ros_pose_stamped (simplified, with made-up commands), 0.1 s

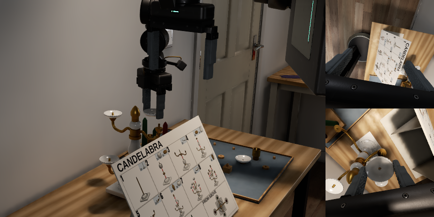R 501 -125 1079, 0 0 -100, -64 76 0, 54. L 419 294 1308, 0 0 -100, 87 -50 -1, 110. Camera 399 1167 1507, 5 -95 -31, -100 -7 3
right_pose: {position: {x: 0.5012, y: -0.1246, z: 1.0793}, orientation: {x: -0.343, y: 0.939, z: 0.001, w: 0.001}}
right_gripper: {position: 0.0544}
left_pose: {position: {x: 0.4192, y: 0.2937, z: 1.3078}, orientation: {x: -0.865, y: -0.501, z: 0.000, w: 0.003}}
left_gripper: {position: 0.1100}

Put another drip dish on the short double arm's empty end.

right_pose: {position: {x: 0.4973, y: -0.1250, z: 1.0768}, orientation: {x: -0.343, y: 0.939, z: 0.001, w: 0.000}}
right_gripper: {position: 0.0432}
left_pose: {position: {x: 0.4192, y: 0.2944, z: 1.3077}, orientation: {x: -0.865, y: -0.501, z: 0.000, w: 0.003}}
